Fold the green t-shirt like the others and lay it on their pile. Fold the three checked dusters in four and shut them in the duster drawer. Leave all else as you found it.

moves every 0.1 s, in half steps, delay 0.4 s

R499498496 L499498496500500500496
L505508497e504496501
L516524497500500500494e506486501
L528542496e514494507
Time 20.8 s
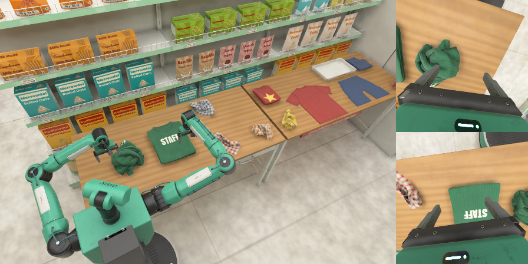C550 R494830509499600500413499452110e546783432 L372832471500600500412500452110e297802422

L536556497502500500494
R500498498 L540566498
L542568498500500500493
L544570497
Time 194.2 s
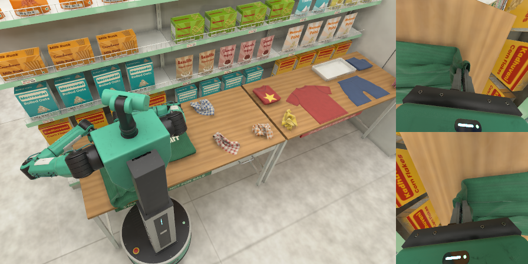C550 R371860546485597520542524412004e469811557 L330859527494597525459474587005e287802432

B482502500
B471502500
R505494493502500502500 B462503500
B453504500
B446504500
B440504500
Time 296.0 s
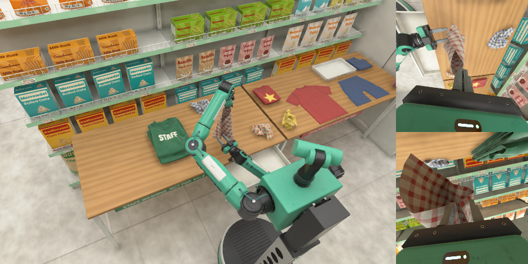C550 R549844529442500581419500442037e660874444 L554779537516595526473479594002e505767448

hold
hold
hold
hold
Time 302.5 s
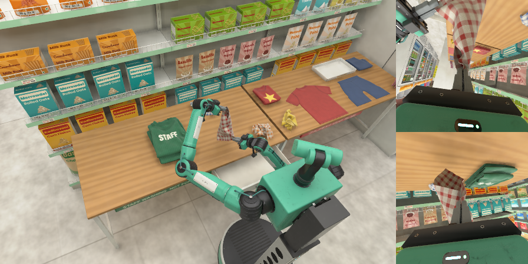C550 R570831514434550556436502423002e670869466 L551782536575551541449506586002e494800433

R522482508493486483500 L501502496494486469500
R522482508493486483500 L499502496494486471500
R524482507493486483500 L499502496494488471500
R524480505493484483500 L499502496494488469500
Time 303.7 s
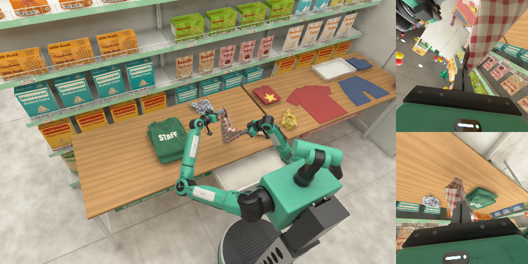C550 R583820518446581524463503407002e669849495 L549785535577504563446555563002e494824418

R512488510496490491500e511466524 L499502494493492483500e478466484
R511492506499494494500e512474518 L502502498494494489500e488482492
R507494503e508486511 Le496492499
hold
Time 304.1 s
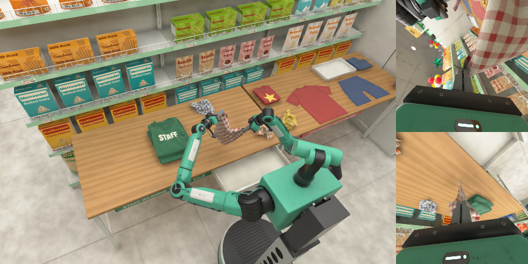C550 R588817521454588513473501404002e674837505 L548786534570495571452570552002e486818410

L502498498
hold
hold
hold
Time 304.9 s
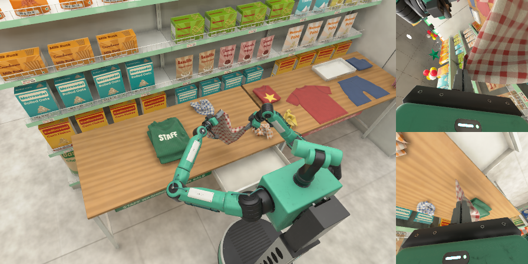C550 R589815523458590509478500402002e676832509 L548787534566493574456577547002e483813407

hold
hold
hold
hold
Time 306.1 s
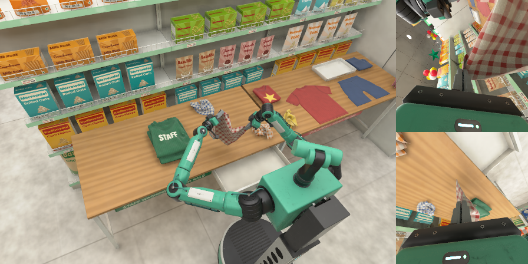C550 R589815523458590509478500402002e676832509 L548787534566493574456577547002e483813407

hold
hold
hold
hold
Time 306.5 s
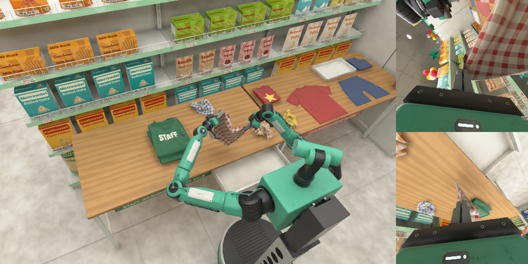C550 R589815523458590509478500402002e676832509 L548787534566493574456577547002e483813407

hold
hold
hold
hold
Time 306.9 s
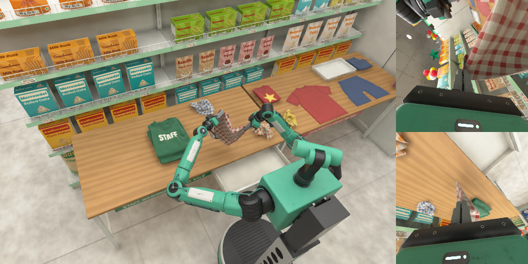C550 R589815523458590510478500402002e676832509 L548787534566493574456577547002e483813407

hold
hold
hold
hold
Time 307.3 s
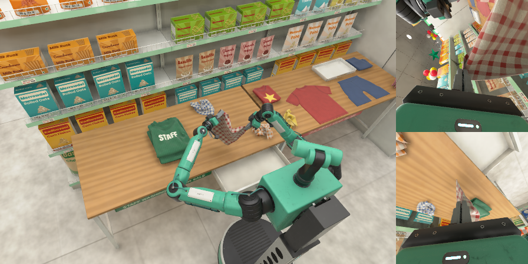C550 R589815523458590510478500402002e676832509 L548787534566493574456577547002e483813407

hold
hold
hold
hold
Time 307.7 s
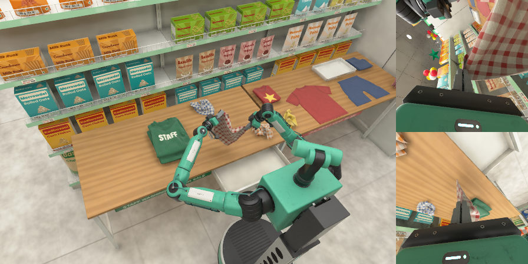C550 R589815523458590510478500402002e676832509 L548787534566493574456577547002e483813407

hold
hold
hold
hold
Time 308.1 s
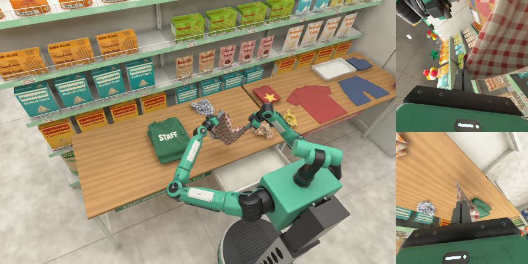C550 R589815523458590510478500402002e676832509 L548787534566493574456577547002e483813407

hold
hold
hold
hold
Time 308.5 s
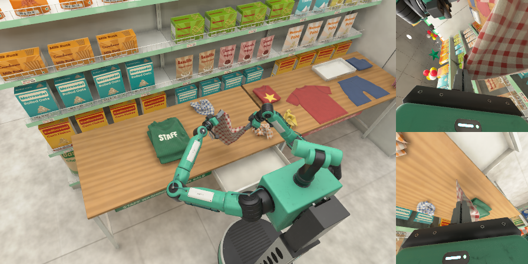C550 R589815523458590510478500402002e676832509 L548787534566493574456577547002e483813407

hold
hold
hold
hold
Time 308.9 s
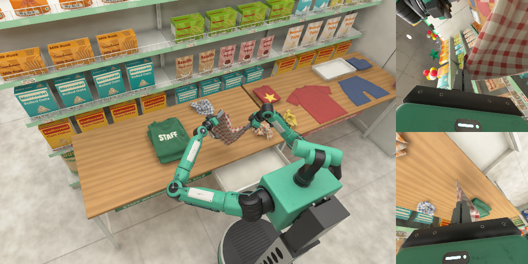C550 R589815523458590510478500402002e676832509 L548787534566493574456577547002e483813407

hold
R502496500500496498500e505490505 L503492495505494495500e500502498
R504496501499494496500e511482512 L503486493508486490500e498504492
R507494503499494496500e513478516 L504482491512480487500e500510490
R507494505499492496500e513476516 L504480489513476483500e504518489
R505494505499492496500e513474514 L502478487512474479500
R505494505499492496500e511474514 L499480486508474478500e507522495
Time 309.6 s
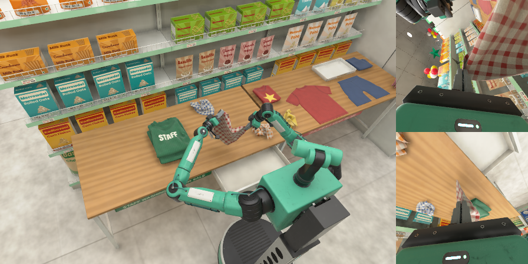C550 R590815523459591509479500402002e677831510 L548786533564489576457577547002e482812407

R505492505499490496500e511474514 L499480486504474477500
R507492507499490494500e509472515 L498486488497476476500
R508492509499492494500e509472515 L500494490489484474500e499496504
R505492507499492496500e509472513 L500504492480494473500e496492503
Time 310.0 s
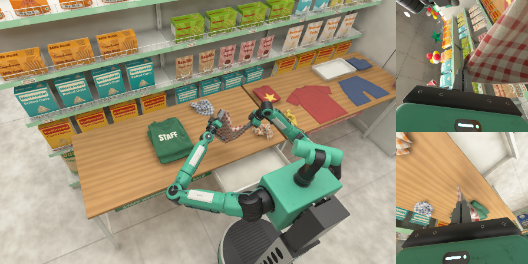C550 R590814525462592506485500401002e680826513 L549782531547475585459579546002e482815404

R505492507499492496500e509472513 L499508494476498474500e494486501
R505492507501490496500e508472511 L499508496477498476500e494482501
R506492509501490496500e506472511 L499510494475498476500e495480503
R506492509499492494500e506472511 L499508494473498477500e495480503
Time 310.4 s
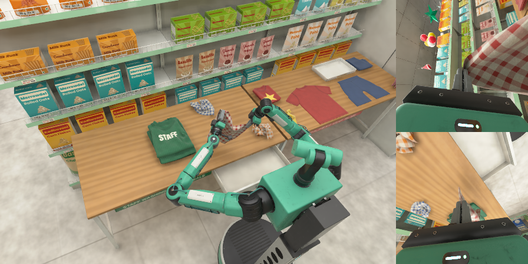C550 R592813526465594503491500400002e682820516 L548781529529473592468588536002e482815403

R508492509499492494500e506472511 L501508494471500477500e493478504
R508490509499492494500e506472509 L501510494471500479500e493476505
R506490509499492496500e504472509 L499510494470498482500
R506492509501492496500e504472509 L497512496470496484500
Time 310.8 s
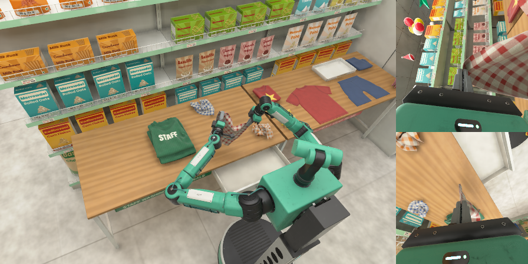C550 R592812529469595501498500400002e684814519 L547783528524486596485597518002e481811403

R506492511501490496500e504472507 L497512496468494484500
R506492511499490496500e502472508 L499514496468496484500
R506490511499492496500e504472507 L499512496469496486500
R506492511501492496500e503474505 L497514496467496488500
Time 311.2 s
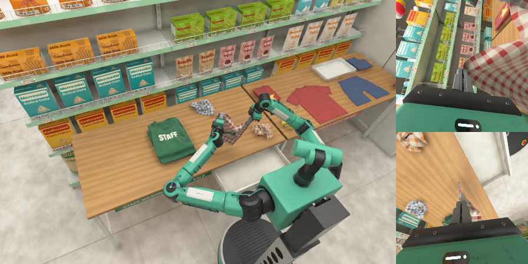C550 R593810531473596498504499400002e686808521 L547785528522504597500600496002e479806403

R506490511501490496500e503474505 L497512496467496488500
R508492511502490498500e505476505 L499512496467496488500
R506492511502490498500e505476505 L499514496467496486500
R505490513500490498500e503474505 L497510496467498488500
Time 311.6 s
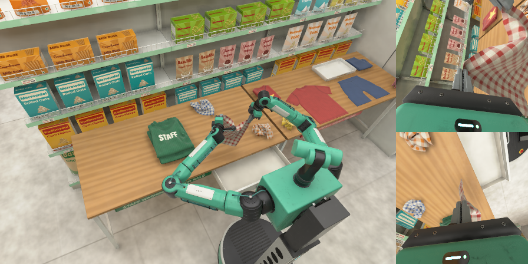C550 R594809534476597496510499401002e687802522 L546789527520524595512596473002e477797405

R505490513500490498500e501476504 L497512495465498489500
R505490515502490498500e501476504 L497512496465496489500
R507490515502490498500e501474504 L499510496465496491500
R507490517502490498500e501474504 L499510496465496491500
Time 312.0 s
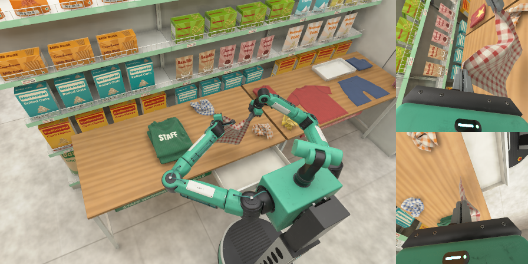C550 R596807537479598495518499402002e689797524 L545792527521545587522585451002e477788408

R507490517502492498500e500474502 L499508496467496490500
R507492515502492498500e498476502 L499510496467498490500
R505490515502490498500e496476503 L499508496467498488500
R505490517502490498500e495474503 L499510496465496489500
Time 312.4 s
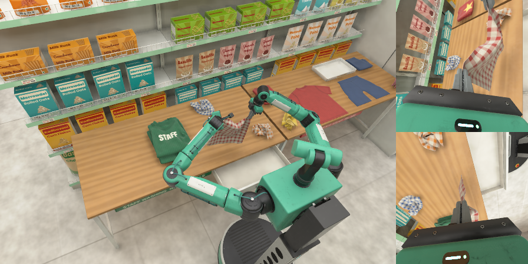C550 R596806540481598494525499403002e689791524 L545795526523564573529567432002e478783413

R506486519500490498500e494476501 L497506496467496488500
R508486519502490498500e494478501 L499508496467498488500
R505490515502490498500e494476501 L499510496467498486500e513500522
R505492517502490498500e494476501 L497510496469498486500e519508535
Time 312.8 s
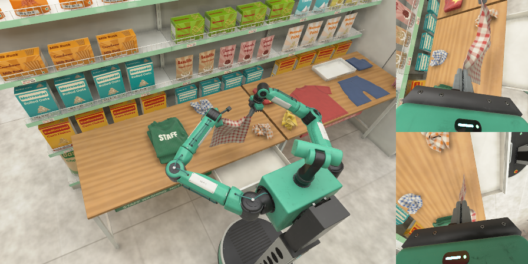C550 R598804544483598494532499405002e690786525 L544797526528578556536546419002e481779418

R505488515502492498500e494476501 L497504496473498487500
R505490513502494498500e492480502 L499504496475498489500e511504516
R504492509500494498500e492486500 L501502496482498491500e515502522
R503494505 L499502496487498495500
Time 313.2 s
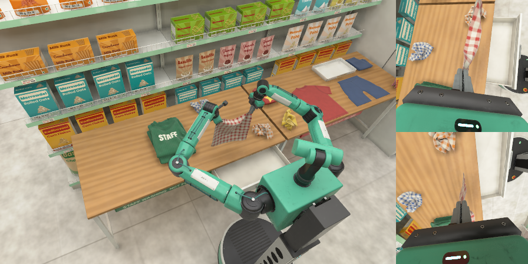C550 R599802549486599493538499408002e690780525 L544799526535586536541521411002e485777425

R500496502500498500500
R500496500 L502496498498500498500
hold
hold
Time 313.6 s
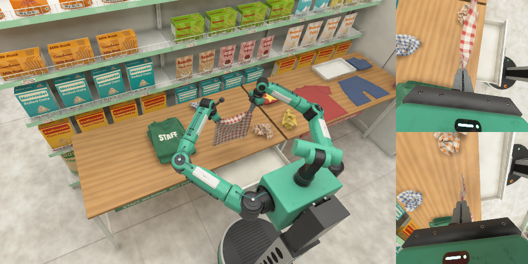C550 R599801552488599492543498410002e690776525 L543800525542588522543503410002e488777429

hold
hold
L500498498
L498498498
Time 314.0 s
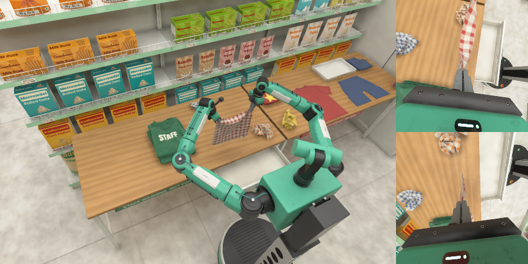C550 R599801552488599492543498410002e689776525 L543800525543588521543500410002e488778430

hold
hold
hold
hold
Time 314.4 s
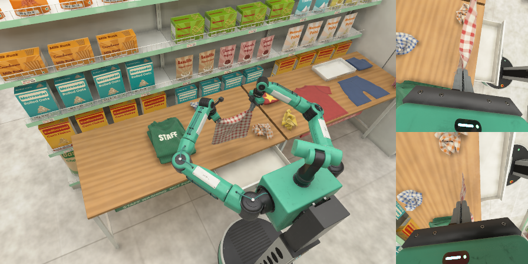C550 R599801552488599492543498410002e689776525 L543800525543588521543500410002e488778430

hold
hold
hold
hold
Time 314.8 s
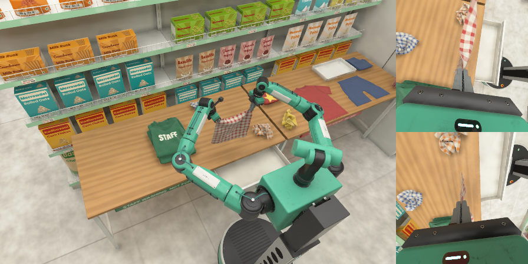C550 R599801552488599492543498410002e689776525 L543800526543588521543500410002e488778430

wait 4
R510500490 L505500487
R519504482 L511502475
R525508473 L516506466
R528512466 L518510460
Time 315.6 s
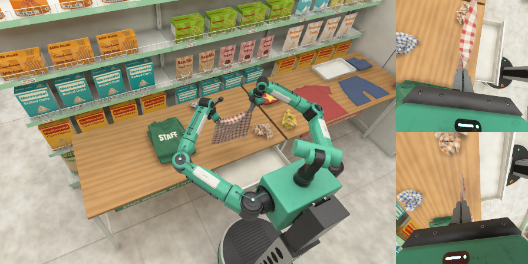C550 R599801552488599492543498410002e689776525 L543800525543588521543500410002e488778430

R527516462 L520514459
R527518460502498500500 L521516461
R525522462 L519518462
R521524463500500500500 L519520462
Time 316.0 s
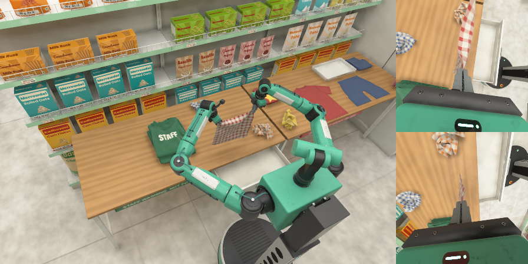C550 R603802548488599493543499410002e693777525 L545801520542588521543501410002e486779428

R517526464 L517524462
R514530469 L514528469
R505534485496500499500 L505534485496500499500
R497538505493500497500e492512502 L496540503493500497500e505512507
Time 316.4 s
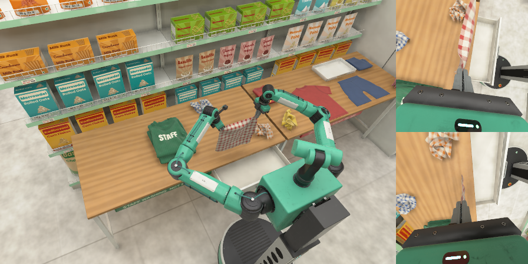C550 R608806541488599494544500410002e701780524 L549805513542588521543501410002e483781423

R489540518493500497500 L489540518493500497500
R489536525495500497500 L485536525493500497500
R487532527496500499500 L485532525
R487532527498500498500 L487528527498500498500
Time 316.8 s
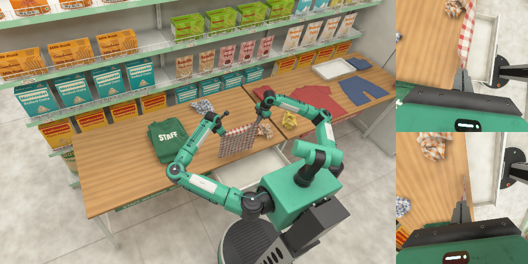C550 R611814536488599492543498410002e705784523 L551812508543588519543499410002e482785419

R487530529 L487528527
R485526529498498498500 L485528529498500500500
R484526532 L486528531498500500500
R484528534 L484526532498500498500
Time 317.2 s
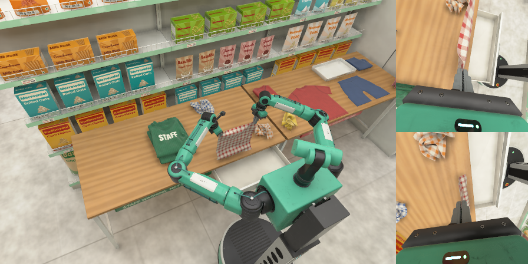C550 R608822542490599488543493410002e701787523 L548820513544588516543494410002e483787422

R486528533500500500500 L486526531
R488526533498500498500 L486526531
R486526531 L486528531498500500500
R484528530 L484528532
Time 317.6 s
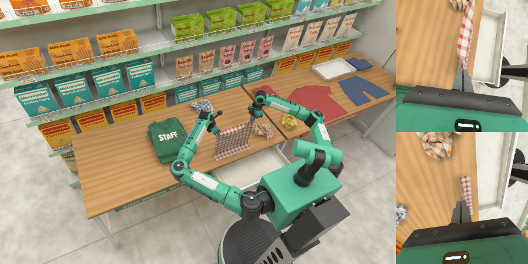C550 R604829549491599486544491410002e696789524 L545827521545588514543492410002e486790426

R484528530500500500500 L486528531
R484528530 L484530530
R483528528 L485530529
R483530528502500502500e463504499 L484530530
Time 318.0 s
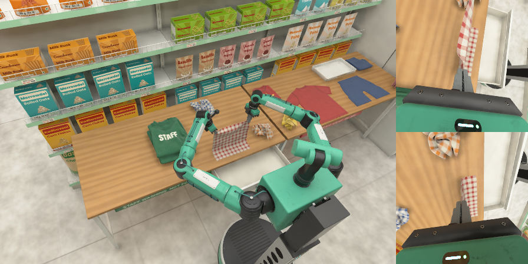C550 R601835557492598484544489411002e690792524 L541833528546588512542491410002e490793431

R485530529 L485530529502500502500
R486528531502500502500 L485530529
R488530531 L485530529
R488530531504500501500 L484530530502498500500
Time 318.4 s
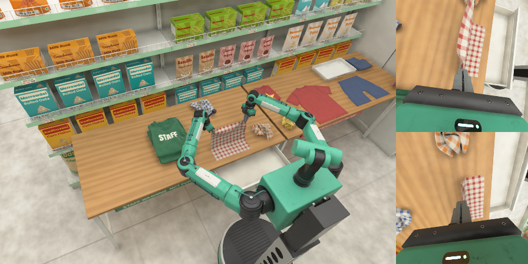C550 R598841563492598484544489411002e683794524 L538839534546588512542490410002e495796436

R486530531 L484532532502498502500e535504532
R484530530 L486530533502500502500e542502536
R485526527 L485524529502500502500e542504535
R488522523 L488522521e538506529
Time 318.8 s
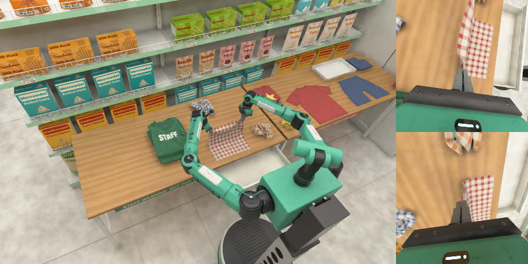C550 R594849571491598485544490411002e676795524 L534847542546588513542491410002e500798441

R491516516 L493516514502500502500e533504524
R494510511502500502500 L496510509
hold
hold
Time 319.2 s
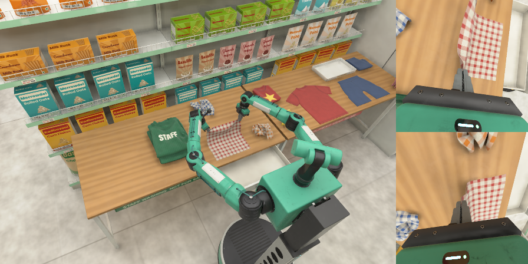C550 R591856578491599486544491410002e667797522 L531854549545588514543493410002e507799447

hold
hold
hold
hold
